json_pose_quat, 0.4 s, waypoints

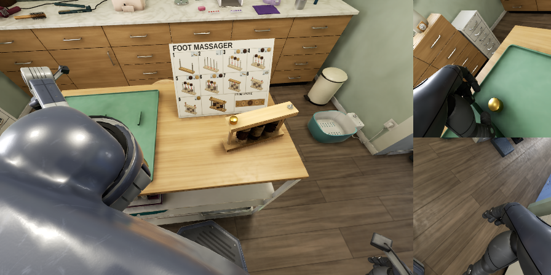R 276 -328 889, -17 12 -98, 80 -56 -21, 96, tips 15 -12 123, 21 106 124, 4 106 125, -13 107 122, -28 104 102. L 157 859 908, 0 0 -100, 29 -96 -1, 23, tips 16 -20 106, 17 -74 108, 7 -43 74, -10 -40 66, -22 -40 59. Base. Head 33 56. Camera 91 42 1445, 47 31 -83, 55 -83 0
{"right": {"position": [0.276, -0.328, 0.889], "rotation": [0.093, -0.883, -0.457, 0.048], "gripper": 0.096, "thumb": [0.015, -0.012, 0.123], "index": [0.021, 0.106, 0.124], "middle": [0.004, 0.106, 0.125], "ring": [-0.013, 0.107, 0.122], "little": [-0.028, 0.104, 0.102]}, "left": {"position": [0.157, 0.859, 0.908], "rotation": [0.002, -0.989, -0.145, 0.002], "gripper": 0.023, "thumb": [0.016, -0.020, 0.106], "index": [0.017, -0.074, 0.108], "middle": [0.007, -0.043, 0.074], "ring": [-0.010, -0.040, 0.066], "little": [-0.022, -0.040, 0.059]}, "base": [0.000, 0.000, 0.000], "head": [0.584, 0.970]}

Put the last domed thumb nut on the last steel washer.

{"right": {"rotation": [0.094, -0.883, -0.457, 0.048]}, "left": {"position": [0.161, 0.861, 0.879], "gripper": 0.020, "thumb": [0.016, -0.022, 0.106], "index": [0.017, -0.072, 0.108], "middle": [0.006, -0.043, 0.074], "little": [-0.021, -0.040, 0.059]}, "head": [0.583, 0.969]}
